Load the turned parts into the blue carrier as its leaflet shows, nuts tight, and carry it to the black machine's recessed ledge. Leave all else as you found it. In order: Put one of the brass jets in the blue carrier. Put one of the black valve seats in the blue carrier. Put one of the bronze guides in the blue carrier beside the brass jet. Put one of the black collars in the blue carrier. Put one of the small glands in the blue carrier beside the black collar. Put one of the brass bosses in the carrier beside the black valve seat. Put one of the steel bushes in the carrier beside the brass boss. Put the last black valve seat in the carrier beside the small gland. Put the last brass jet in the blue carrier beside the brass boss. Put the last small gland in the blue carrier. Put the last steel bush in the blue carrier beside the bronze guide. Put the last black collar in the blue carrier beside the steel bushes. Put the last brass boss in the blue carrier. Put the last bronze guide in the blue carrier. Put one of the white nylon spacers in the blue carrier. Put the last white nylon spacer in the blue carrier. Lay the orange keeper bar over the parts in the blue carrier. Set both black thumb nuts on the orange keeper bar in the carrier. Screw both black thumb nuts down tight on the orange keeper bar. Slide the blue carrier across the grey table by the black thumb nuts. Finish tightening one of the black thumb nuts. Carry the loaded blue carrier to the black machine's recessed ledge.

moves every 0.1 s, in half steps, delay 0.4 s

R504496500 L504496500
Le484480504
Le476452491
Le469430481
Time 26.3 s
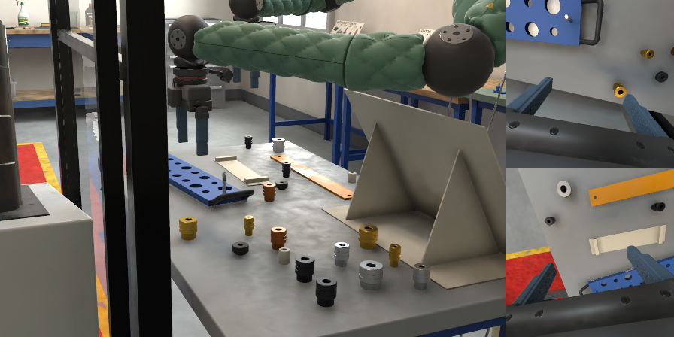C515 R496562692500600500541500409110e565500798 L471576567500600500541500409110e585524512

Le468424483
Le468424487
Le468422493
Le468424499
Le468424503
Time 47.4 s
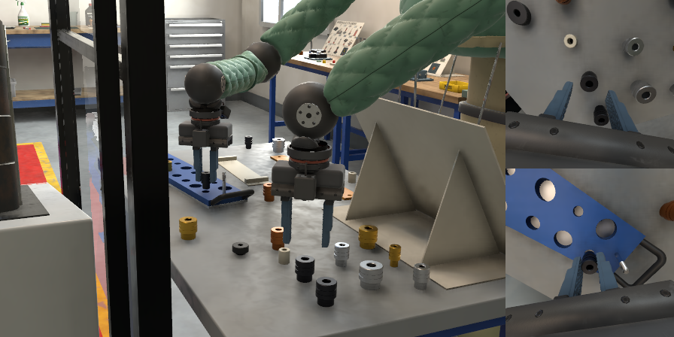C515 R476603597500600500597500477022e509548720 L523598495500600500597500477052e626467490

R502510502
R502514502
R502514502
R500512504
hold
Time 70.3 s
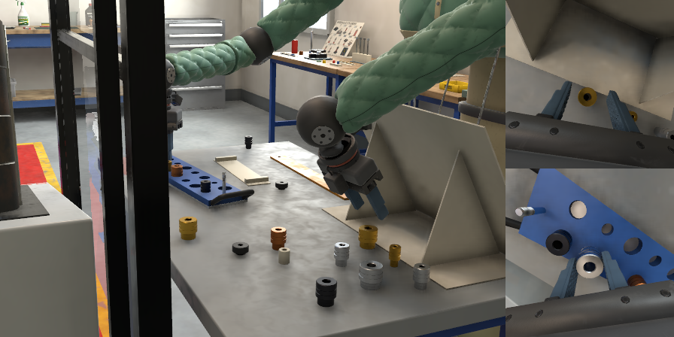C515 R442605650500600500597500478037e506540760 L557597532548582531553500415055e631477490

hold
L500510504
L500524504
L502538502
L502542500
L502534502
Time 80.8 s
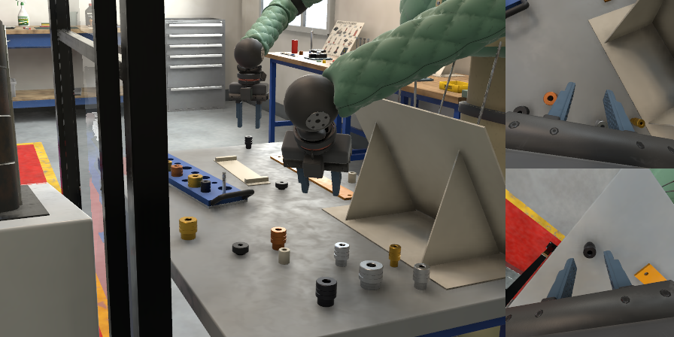C515 R499598723500600500597500478043e539506837 L534586526515582555596500473045e636477489

L573496408500498500500
L571496408
L575496406
L575498408
L575496406500498498500e522496501
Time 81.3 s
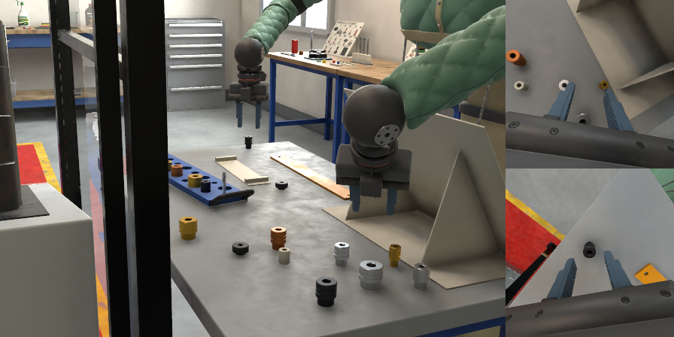C515 R499598723500600500597500478043e539506837 L553586502515582555596500474045e653474487

L575498406e514494502
L571496408
L570498414498500500500
L553496449498498500500
L526496491
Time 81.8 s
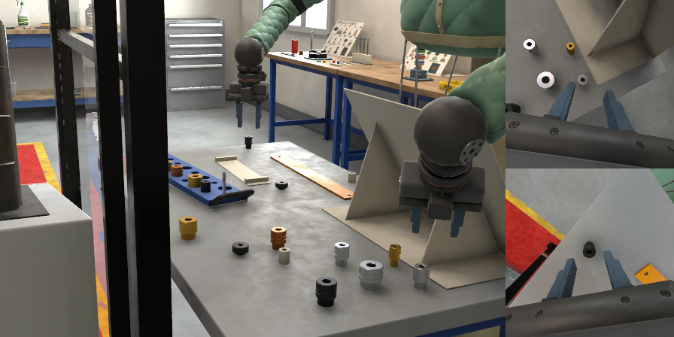C515 R499598723500600500597500478043e539506837 L573586477514582556597500475045e665473487

L487494546
L456496585
L439498608500498500500e474500499
L441504604
L449522591
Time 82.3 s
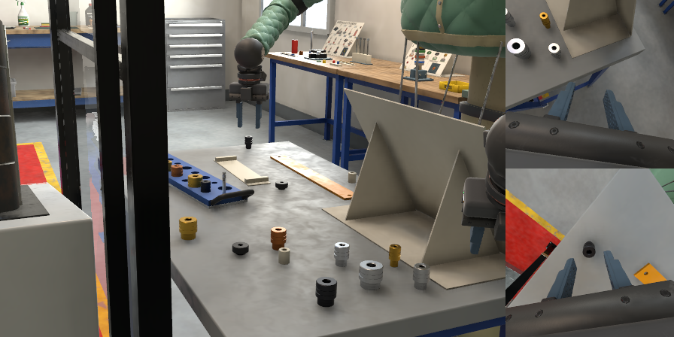C515 R499598723500600500597500478043e539506837 L587586461513582556597500477045e671472487

L460544575
L477548547
L491538518
L500520504
hold
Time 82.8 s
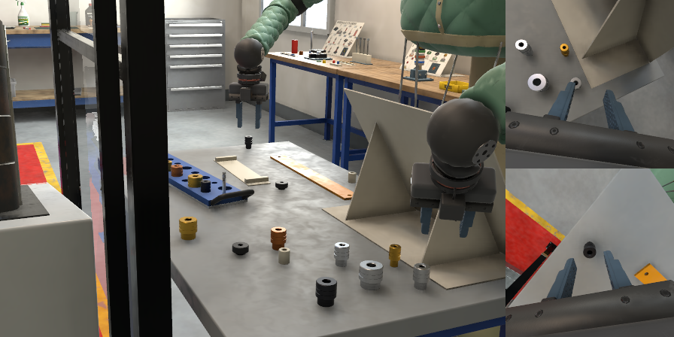C515 R499598723500600500597500478043e539506837 L574588484513582556597500477045e667473487

hold
hold
hold
hold
L500496504
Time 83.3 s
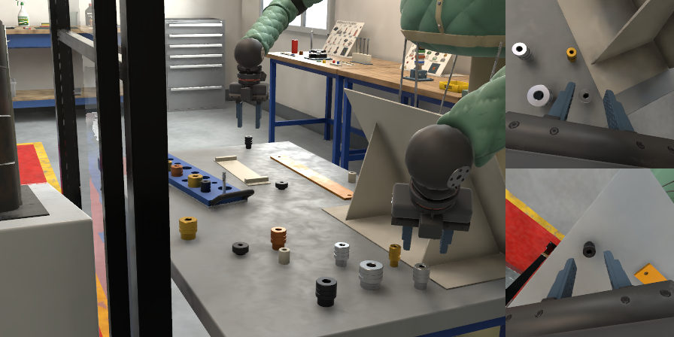C515 R499598722500600500597500478043e539506837 L570597490513582556597500478045e662477487

L500496504
hold
L500496502
hold
hold
L500510504
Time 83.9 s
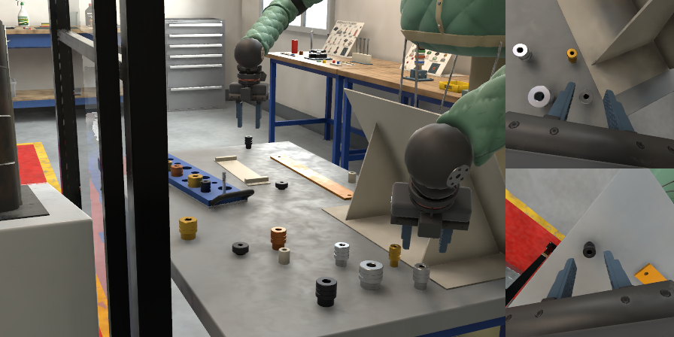C515 R499598723500600500597500478043e539506837 L570597490513582556597500477045e662477487

L500526504
L500538504e462520503
L500540502
L500532502
L502524502
L502512502
L502506502
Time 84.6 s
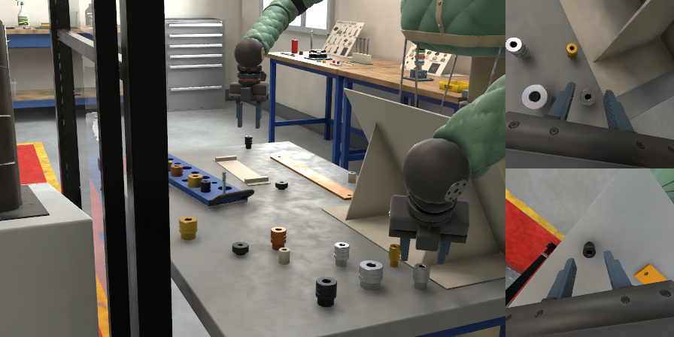C515 R499598723500600500597500478043e539506837 L570603490513582556597500477045e659479488

hold
hold
L500496502500500500468
hold
hold
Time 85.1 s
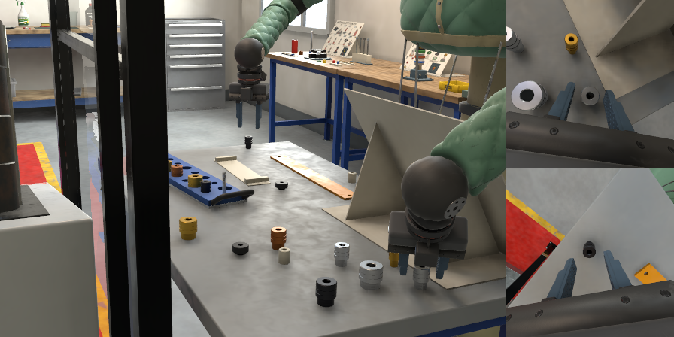C515 R499598723500600500597500478043e539506837 L570608490513582556597500477045e656482488

hold
L502494502
L502476502
L502452502
L500420504
L496396510
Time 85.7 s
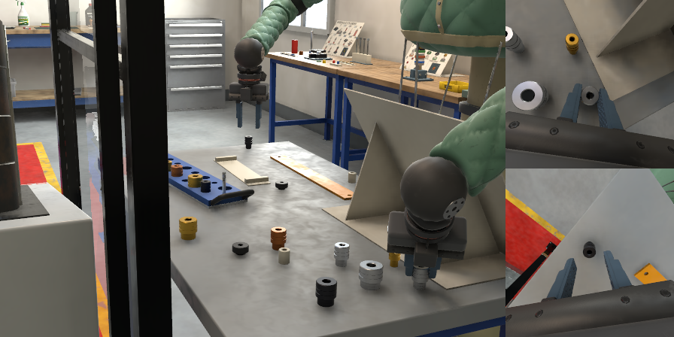C515 R499598723500600500597500478043e539506837 L569608490513582556597500477025e656482488

L479396529500498500500e516462496
L461412551e492472496
L442444572e466490499
L432472584e448504501
L429490592500498500500e432510502
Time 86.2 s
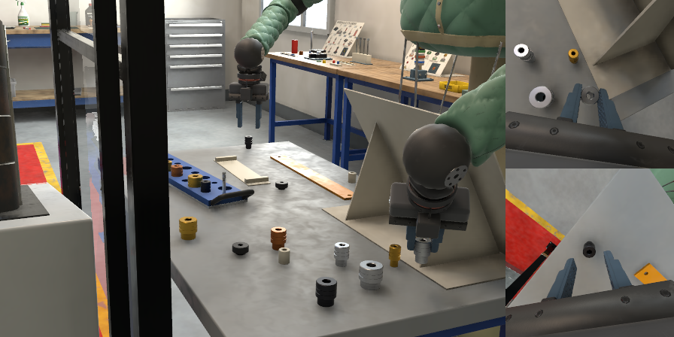C515 R499598723500600500597500478043e539506837 L569594491513582556597500478025e663476487

L430496590e432512504
L431496592500498500500e426516506
L429494594e420514508
L430496590500498500500e420514510
L428494590e418518514
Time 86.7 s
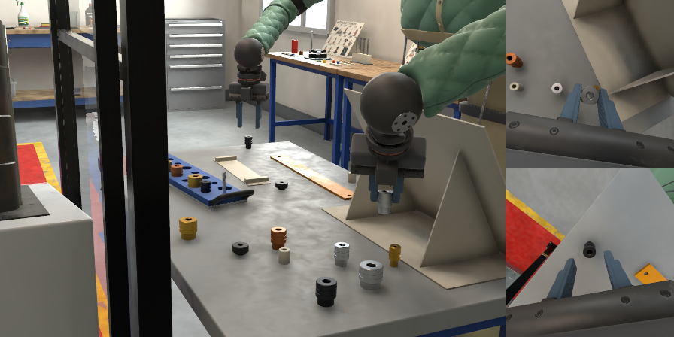C515 R499598723500600500597500478043e539506837 L555582508512582556598500479025e657472487

L428494590500498502500e414516516
L428496590e414512518
L430498590500498500500e411516523
L428494590500498500500e411518527
L430496590e409520531
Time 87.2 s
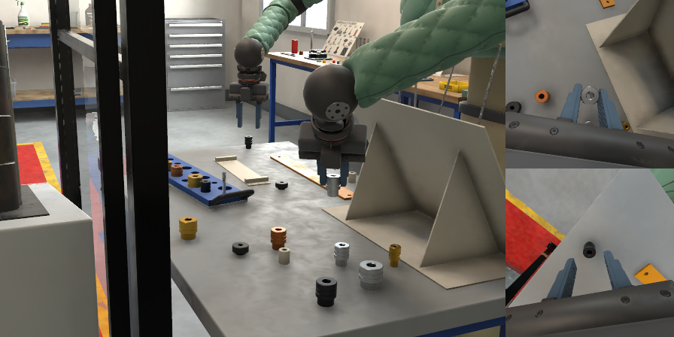C515 R499598723500600500597500478043e539506837 L536582531512582556598499480025e640475488

L430498590500498502500e411516533
L430496588e409516537
L430496588502498502500e409518541
L432496588502498500500e409520545
L430498590500498500500e405520551
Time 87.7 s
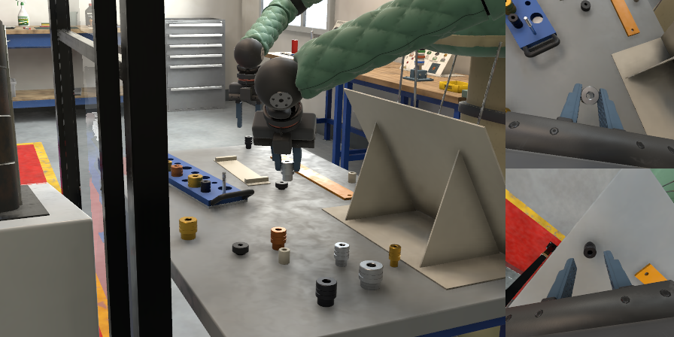C515 R499598723500600500597500478043e539506837 L517582554511582556598499481025e620478493

L430498590e407520555
L430496588500498502500e412518556
L432496584e416518558
L430496588500498502500e414520564
L430496588500498500500e414520570
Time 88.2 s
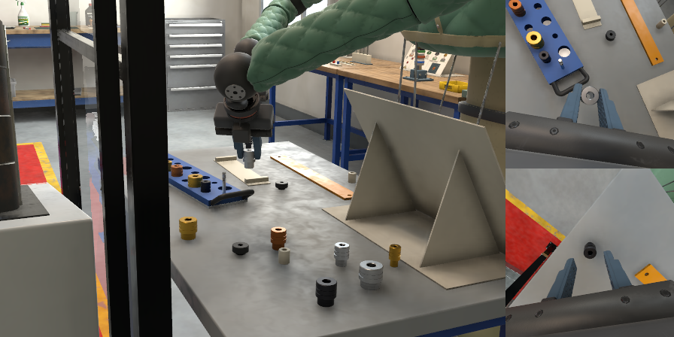C515 R499598723500600500597500478043e539506837 L498582577510582557599499483025e598481503

L430496588e418520574
L430502588500498502500e418526580
L434514584500498502500e422532584
L448542569
L461566553500498500500
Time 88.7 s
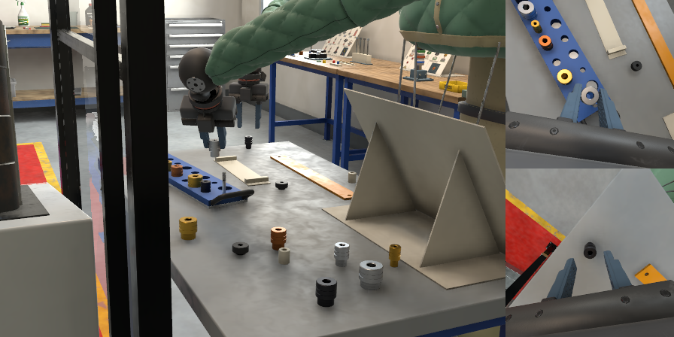C515 R499598723500600500597500478043e539506837 L479582600509582557599500484025e577484517

L481570527
L494558508
L502540498
L506530496
L504512498
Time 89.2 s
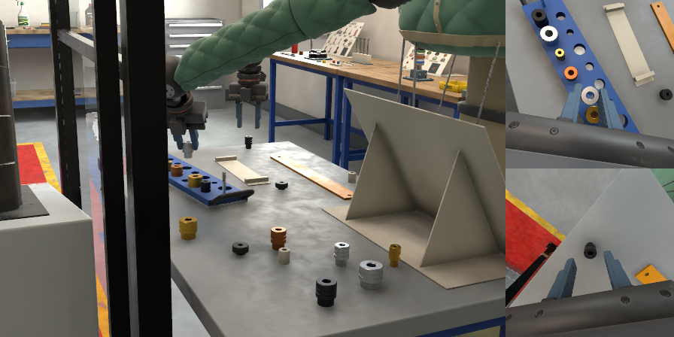C515 R499598723500600500597500478043e539506837 L463590619509582557599499485025e561492534

hold
hold
hold
hold
hold
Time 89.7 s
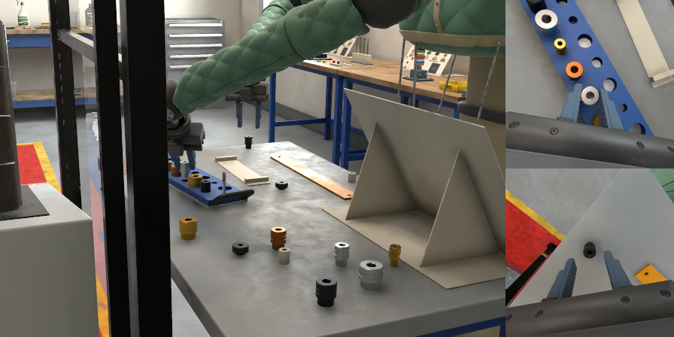C515 R499598723500600500597500478043e539506837 L462601620509582557599500486025e560499539

L504496498
L506496496
hold
hold
hold
L504498500
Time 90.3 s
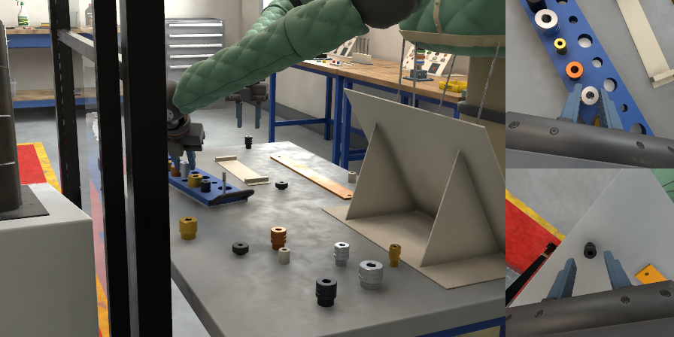C515 R499598723500600500597500478043e539506837 L462601620509582557599500486025e560499539

L504502500
L502504498
L502506498
L502510500
L504514500
L504514500
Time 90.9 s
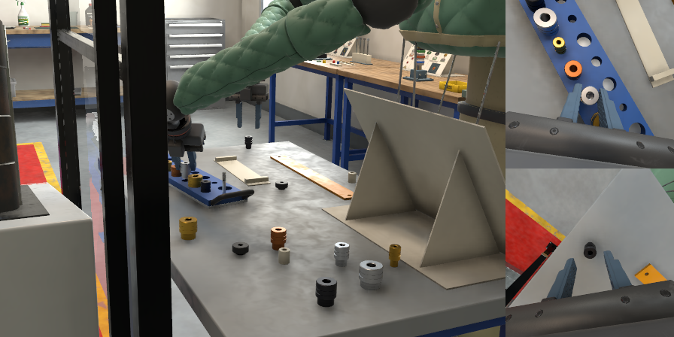C515 R499598723500600500597500478043e539506837 L462601620509582557599500486025e560499539

L502512500
L502506498
hold
hold
hold
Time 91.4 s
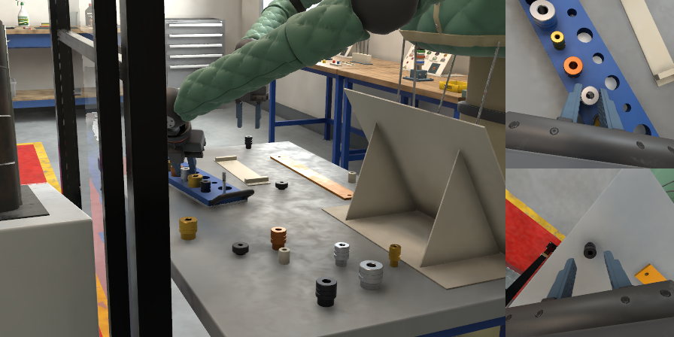C515 R499598723500600500597500478043e539506837 L462605620509582557599500486025e560501540

R504510500
R504526500
R504538498
R502542498
R502534500
R502522500
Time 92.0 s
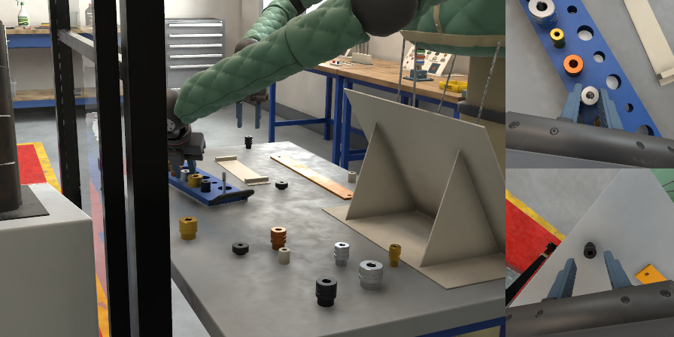C515 R499599723500600500597500478043e539506837 L462606620508582557599500486025e560502540

R502512500
R502506500
hold
hold
R504498500500500500468 L504498500500500500511
